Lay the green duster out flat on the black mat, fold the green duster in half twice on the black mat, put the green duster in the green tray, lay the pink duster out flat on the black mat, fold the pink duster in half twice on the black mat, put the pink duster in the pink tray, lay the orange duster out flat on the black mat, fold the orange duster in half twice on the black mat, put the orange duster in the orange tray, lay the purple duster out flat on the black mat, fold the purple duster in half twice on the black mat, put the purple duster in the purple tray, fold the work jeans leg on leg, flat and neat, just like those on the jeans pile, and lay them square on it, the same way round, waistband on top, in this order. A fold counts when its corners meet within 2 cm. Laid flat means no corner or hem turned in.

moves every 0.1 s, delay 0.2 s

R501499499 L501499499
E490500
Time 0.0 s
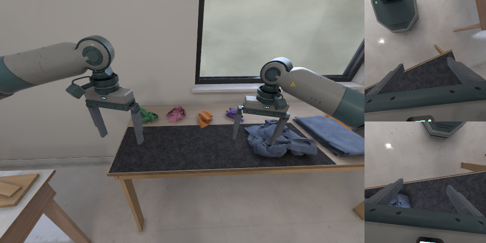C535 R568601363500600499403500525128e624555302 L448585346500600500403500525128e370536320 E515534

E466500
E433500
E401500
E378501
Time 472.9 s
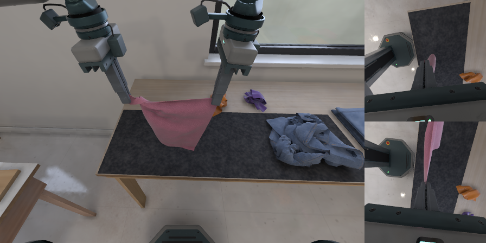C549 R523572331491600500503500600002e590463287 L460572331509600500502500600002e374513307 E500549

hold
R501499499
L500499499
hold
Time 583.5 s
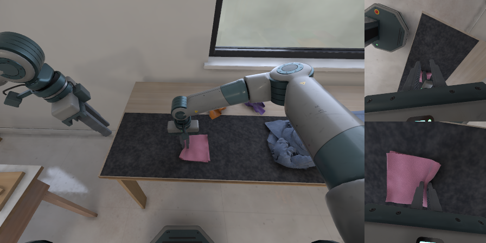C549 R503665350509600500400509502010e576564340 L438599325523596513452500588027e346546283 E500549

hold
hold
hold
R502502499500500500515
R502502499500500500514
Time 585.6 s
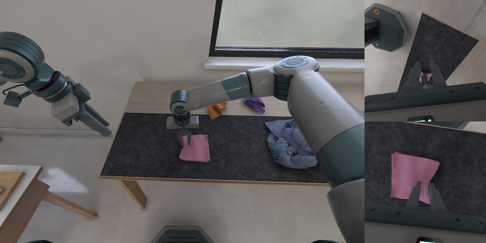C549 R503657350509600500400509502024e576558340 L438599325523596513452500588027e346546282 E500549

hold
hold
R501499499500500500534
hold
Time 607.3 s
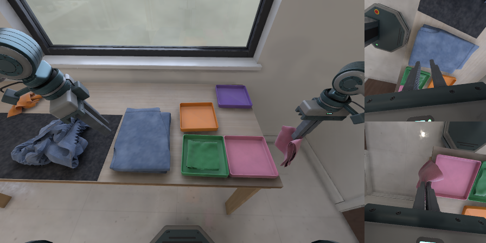C549 R611624336500600499400500502004e662547268 L437597326523597513452500588027e346545283 E500549

hold
hold
hold
R499498499
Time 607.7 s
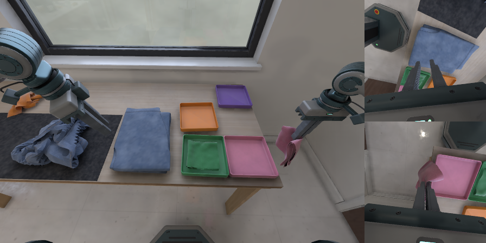C549 R611624336500600499400500502004e662547268 L437597326523597513452500588027e346545283 E500549

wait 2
R498504499
R498509499
R497516498
R496519498
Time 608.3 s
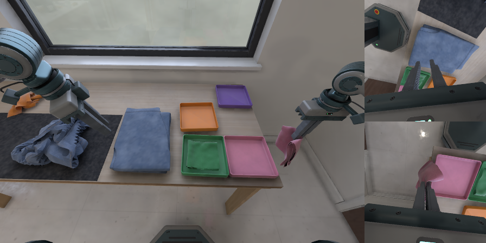C549 R610624336500600500400500502004e662547268 L437597326523597513452500588027e346545283 E500549

R493519498500500499500
R489516499500500498500
R484511498500500497500
R480507498501500496500
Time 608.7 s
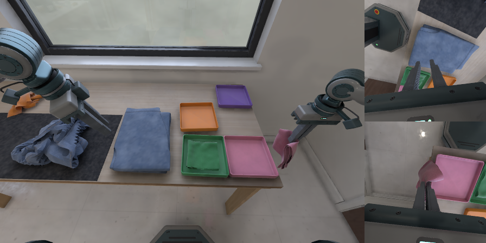C549 R609630336501600499400501502004e661548270 L437597326523597513452500588027e346545283 E500549

R477505498501500496500
R476504499500500496500
R476505500500500495500e486496531
R476505501500500494500
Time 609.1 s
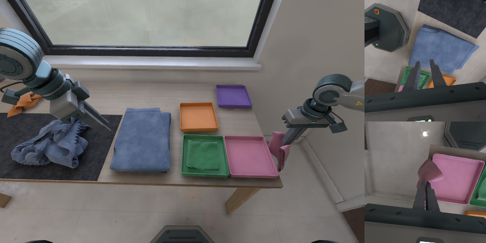C549 R603633335505600500400505502004e659548277 L437597326523597513452500588027e346545283 E500549

R476507501500500494500
R477509500500500494500
R478509499500500494500
R478510499500500494500
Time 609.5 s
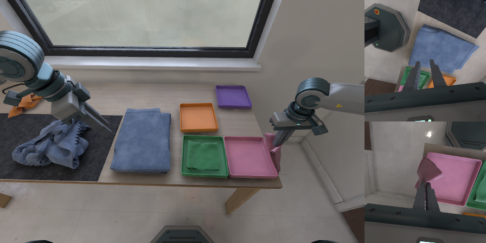C549 R596637336511599499401511502004e654549287 L437599325523597513452500588027e346546283 E500549

R479511499500500494500
R480512499500500494500
R482513499500500494500
R484514499500500494500e476503530
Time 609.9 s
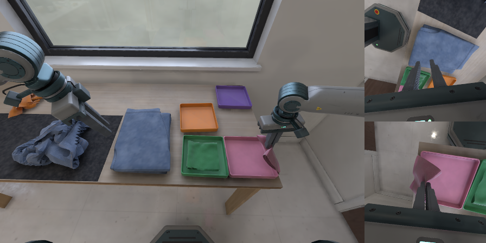C549 R589640336518598499402518502004e648550296 L437599325523597513452500588027e346546283 E500549

R487512499500500495500
R490509499500500496500
hold
R497502498
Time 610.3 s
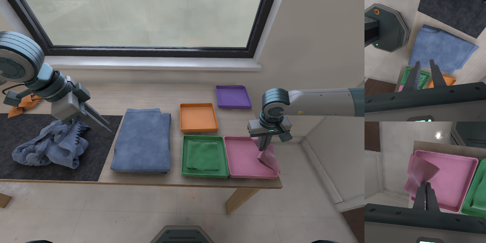C549 R584644336524597499403524502004e642551304 L437598325523597513452500588027e346546283 E500549

hold
hold
hold
R496502500500499499500
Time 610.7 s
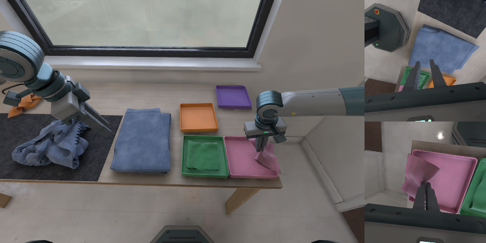C549 R583645335526597499403526502004e641551305 L437598325523597513452500588027e346546283 E500549

R492505500500500498500
R487508500500500496500
R484511500500500495500
R483512501500500495500
R483514501500500495500
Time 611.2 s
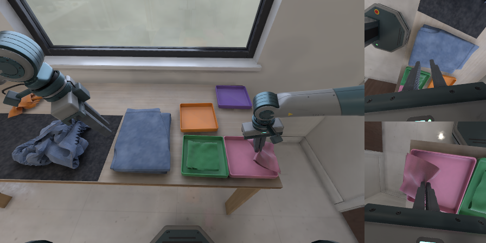C549 R580647336528596499404528502004e636552310 L437598325523597513452500588027e346546283 E500549

R483514501500500495500
R483514501500500495500
R484515501500500495500
R484515501500500495500
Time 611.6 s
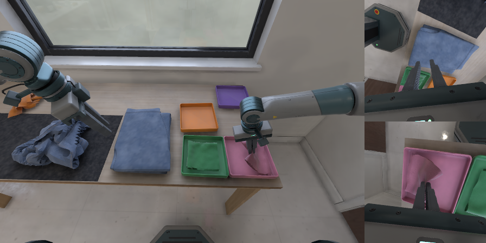C549 R575652336534594499406534502004e628556317 L437598325523597513452500588027e346546283 E500549

R485516501501500495500
R485516500500499495500
R488514499500500495500
R491510499
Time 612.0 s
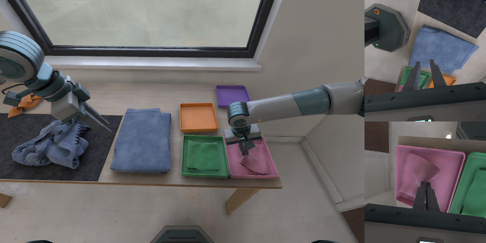C549 R570657337539592499408539502004e620560323 L437598325523597513452500588027e346546283 E500549

R495506499501500498500
hold
hold
hold
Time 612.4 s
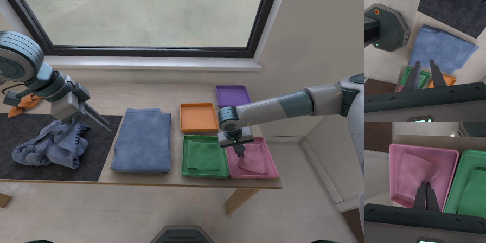C549 R567660337542591499409542502004e616562325 L437598325523596513452500588027e346546282 E500549

R500499499500500500500
hold
R500499499500500502500
R500500500500500506500
R500500501500500510500
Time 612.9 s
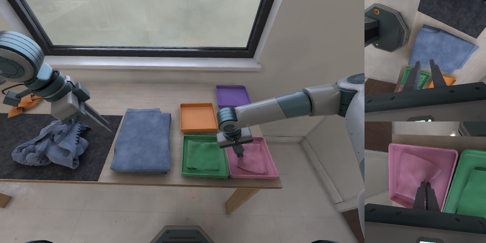C549 R567661337542591499409542502004e616562325 L437598325523596513452500588027e346546282 E500549

R499500503500500515500
R499499503500500516500
R499499503501500514500
R499499502501500510500
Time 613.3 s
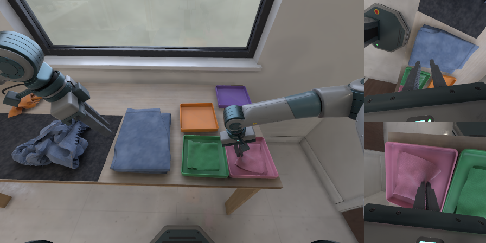C549 R567661338530595499405530502004e624562320 L437598325523596513452500588027e346546282 E500549

hold
R500499500500500503500
hold
hold
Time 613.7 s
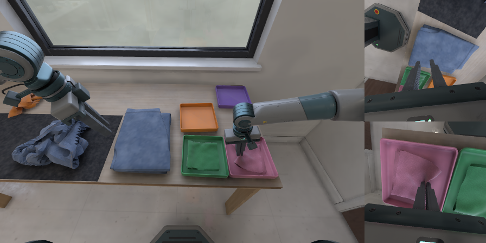C549 R566660338522598499402522502004e628562317 L437598325523596513452500588027e346546283 E500549

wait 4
R501500499
hold
hold
R501499499500500500526
hold
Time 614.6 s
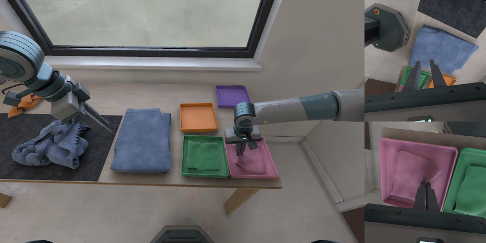C549 R566661338521598499402521502004e629562316 L437598325523596513452500588027e346546283 E500549

hold
hold
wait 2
R494499499500500504500
R488496499501500508500
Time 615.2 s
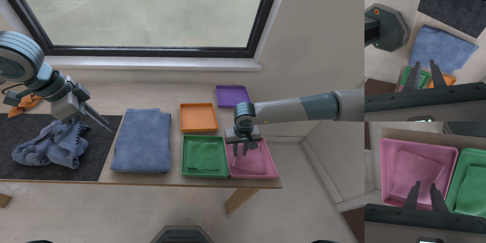C549 R567660338521598499402521502030e629562316 L437598325523596513452500588027e346546283 E500549

R487486499501500511500
R491475499501500511500
R498466498500500510500
R505464497500500508500
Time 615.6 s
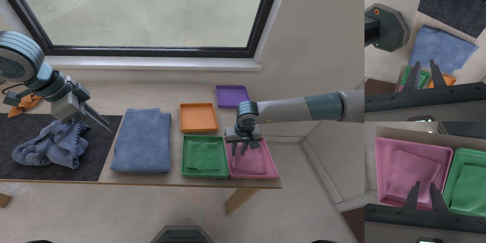C549 R563657338512599500401512502030e632561313 L437598325523596513452500588027e346546282 E500549

R514466495500500507500e524481476
R521470493500500506500
R528477493500500508500
R531483493500500510500
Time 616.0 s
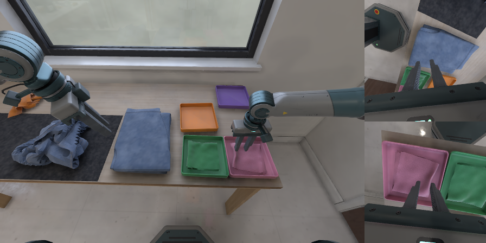C549 R566646337504600500400504502030e640554306 L437598325523596513452500588027e346546283 E500549

R533491493500500514500
R533496493500500517500
R533499493501500519500
R533500493501500520500
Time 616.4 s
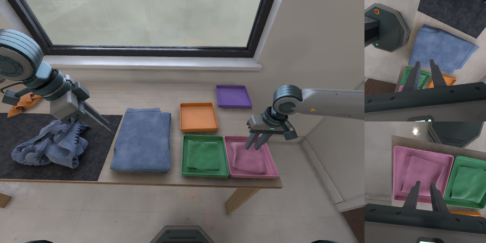C549 R576642336490600499400490502030e652553290 L437597325523596513452500588027e346546283 E500549

R533500494501500520500
R533500495501500519500
R534501496501500519500
R534501497501501518500
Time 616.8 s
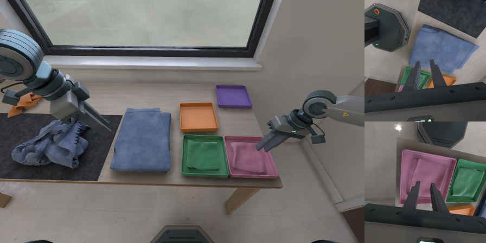C549 R586642334469595500405469501030e661555271 L437597326523596513452500588027e346546283 E500549

R529501498501501515500
R522500498501501511500
R513500498501500507500
hold
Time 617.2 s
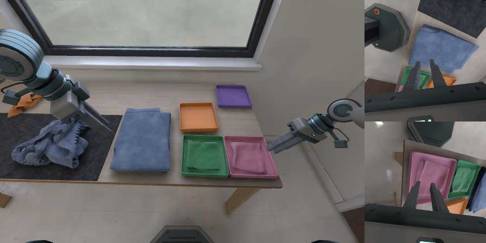C549 R595642333453588500412453502030e664556260 L437597326523597513452500588027e346546283 E500549

hold
hold
hold
hold
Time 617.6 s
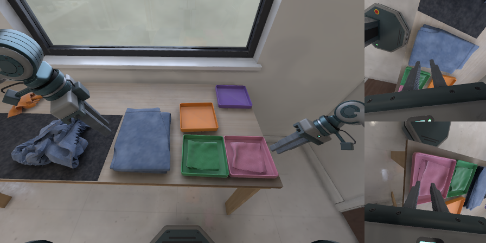C549 R597642333450587501413450501030e665557259 L437598326523597513452500588027e346546283 E500549

hold
hold
R499499499
R498499499
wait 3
R498497501499504498470 L507501498500498500472
R497495503498508495500 L516503497499495501500
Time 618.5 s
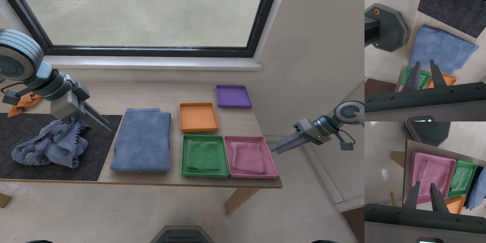C549 R597642333450587501413450501030e665557259 L437598326523597513452500588027e346546283 E500549

R494493505497513492500 L528505494499492501500
R493492506497517490500 L536506493499490502500
R493491507497519488500 L541507492498489502500
R494490508497520488500e497492515 L543508491498488502500
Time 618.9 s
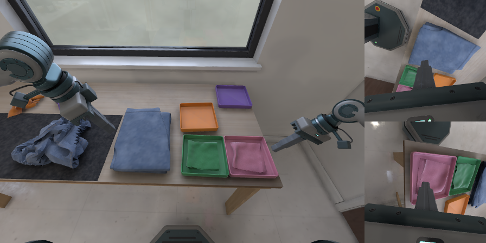C549 R596641335457590504411456513000e665556260 L444599325521597513446500584000e350545291 E500549

R494491508496521488500 L543508491498488502500
R495491508496521488500 L543507492498488502500
R494493506496521487500 L543508493498488502500
R495493505497521487500 L543510494498488502500e551495544
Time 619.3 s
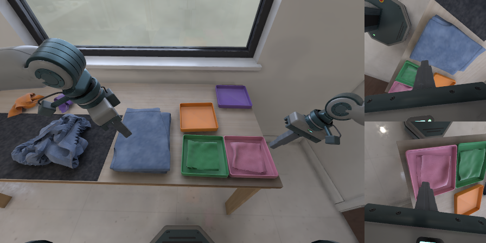C549 R594639337470595508411469534000e663554264 L458602322516598513435500576000e363543307 E500549

R494494505497521487500 L543512494498488501500
R495494506497521488500 L543513494498488501500
R495495506496521488500e486493536 L542512495499488501500
R495496506496521488500 L541511496499488502500
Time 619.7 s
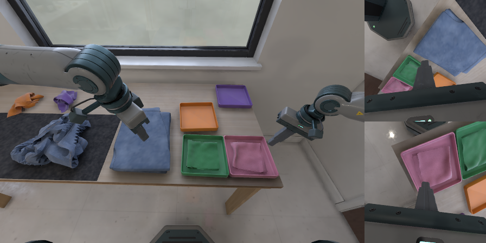C549 R592636340486599509418483555000e660552272 L472604321512598513426501567000e379541321 E500549

R496497506496520487500 L541511496498488502500
R496498506497521488500 L541511496498488502500
R495498506498521492500 L542511496498488501500
R494499506501522497500 L542512496498489501500
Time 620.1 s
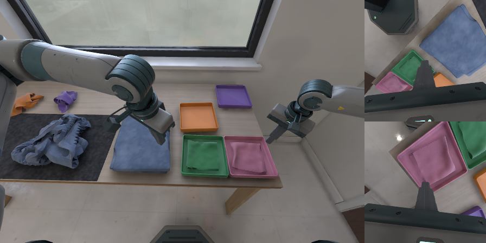C549 R591637342501600507431496572000e655551283 L485609320508599512417500556000e397542331 E500549

R493500507502523501500 L543512497498490501500
R492500507504523503500 L544512497498491501500
R491501508504524504500 L545513498498492500500
R491502509505524504500 L544514499497492500500
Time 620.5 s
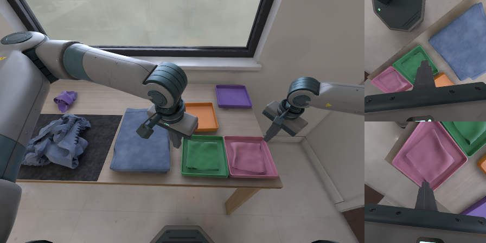C549 R590637344504600507451496587000e653551288 L499613319505599511411499546000e415544337 E500549

R492503509505524505500 L544515499497492500500
R493503510505523505500 L544516499497492500500
R493503508505523505500e498502503 L544516499498492500500
R493503507505523505500 L544517499498491501500
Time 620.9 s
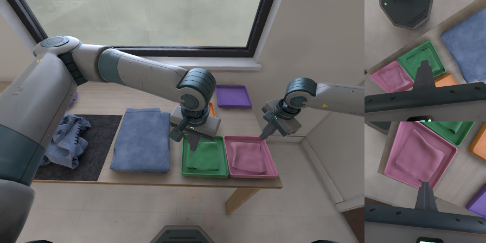C549 R587638347502599511476490596000e652553288 L513618319503600508408500538000e430548339 E500549

R493504506504523505500 L544517500498491501500
R493504506504524505500 L544518500497491501500
R493504506504524505500 L543518501497492500500
R492505505505524504500 L541518501498492500500
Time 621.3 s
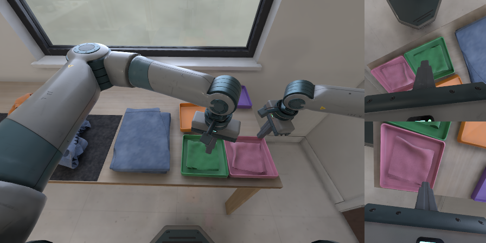C549 R586640350500599515502485599000e652554289 L527624320501600505404500529000e445553340 E500549

R492505504505523505500 L539519500498492500500
R492507501505523505500 L536521498498492500500
R493509500506523506500 L534523499498491500500e534516493
R493511498506523506500e501509497 L533526499499491500500
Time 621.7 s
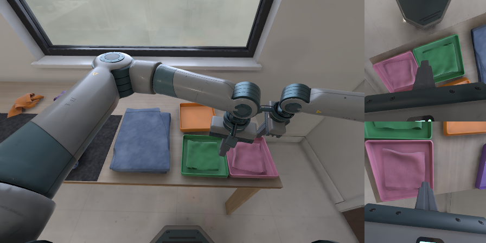C549 R584642352499598520528481594000e651556289 L540630320500600501402499520000e458558338 E500549

R494514496507522506500 L531529501500491500500
R494515495507522506500 L530531502500492499500
R494519493507522506500 L528536501500492499500
R494519493506522507500 L526537501501492499500
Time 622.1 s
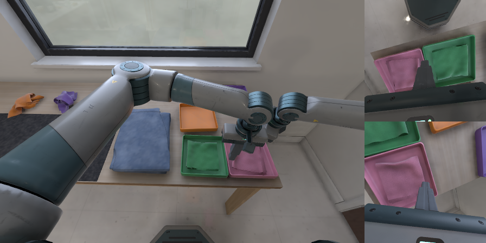C549 R582647351499596527551477583000e652561288 L550640321499600500401499511000e468563336 E500549

R494517493505519506500 L522532501501493499500
R492511492505515503500 L517524502500494501500
R491504493 L510516502
L505509502
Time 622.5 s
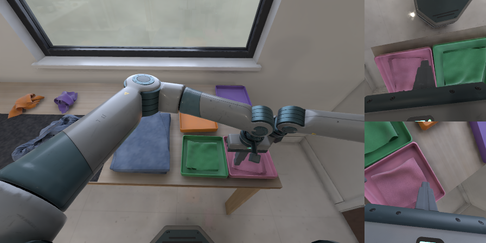C549 R582654350495595532569480570000e653565284 L557650321505600503400505504000e471571334 E500549

hold
R494496495502504493500
hold
hold
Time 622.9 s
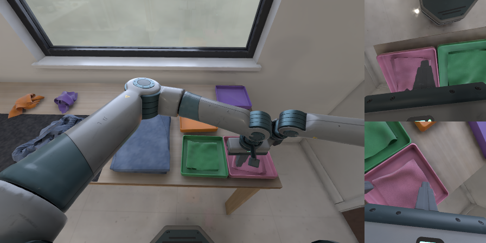C549 R582654350492594533571482568000e654566283 L559651321509600504400508503000e471572333 E500549

R494496497498503491500
R494496498493504490500
R493495500487504489500e477496541
R494496500483505488500
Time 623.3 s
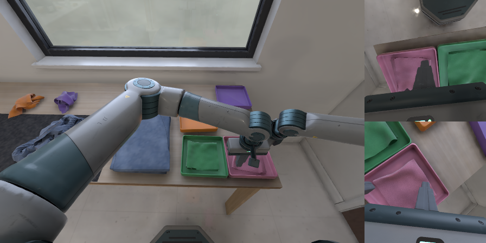C549 R581654350493595530571484568000e653566285 L559652321509600504400508503000e470572334 E500549

R494496501480505488500
R496496500478505488500
R496496499478504490500
R497497498477503494500
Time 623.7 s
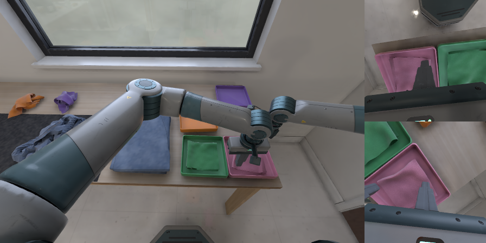C549 R580654350500599510572493569000e646564296 L559652322504600502400504502000e473572333 E500549

R497499497477502497500
R497502496477502499500
R497505495478502500500e475505526
R498508495481502501500
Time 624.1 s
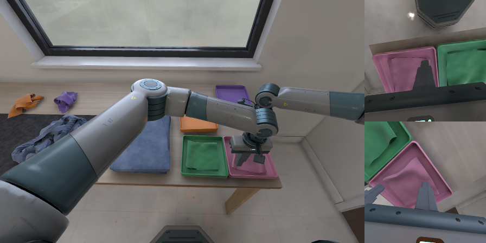C549 R580654349505599485574506567000e638564306 L559652322500600500400500502000e476572332 E500549

R499513495487501500500
R500517495
R500517494497500500500
R501514495
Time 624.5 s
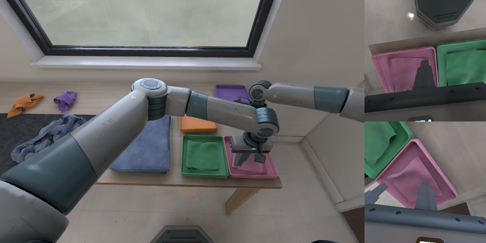C549 R579657348505595468575518564000e632566311 L559651321500600500400500502000e476571332 E500549

R500508497
hold
hold
hold
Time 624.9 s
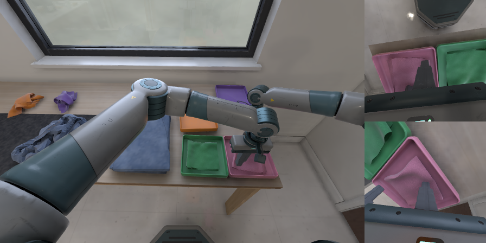C549 R580661347504594467575519564000e632568312 L559651321500600500400500502000e476571332 E500549

hold
L499500500
L498501502
L497503504
L497504505
L497505506
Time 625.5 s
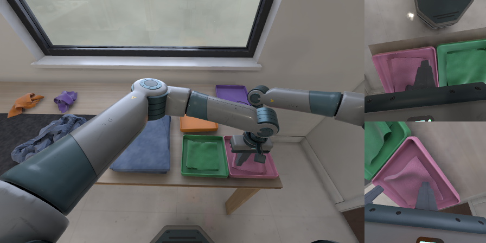C549 R580661347504594467575519564000e632568312 L559652322500600500400500502000e476572332 E500549

L498506506
L499507505
L499508504
L499509503
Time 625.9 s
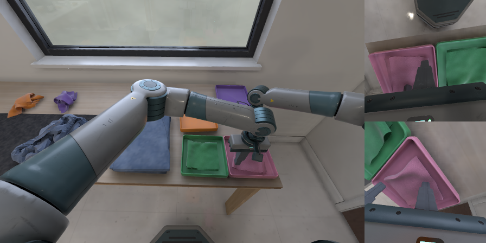C549 R580661347504594467575519564000e632568311 L559654324500600500400500502000e475573332 E500549

L499509502
L500509501
L501508500
L503508499
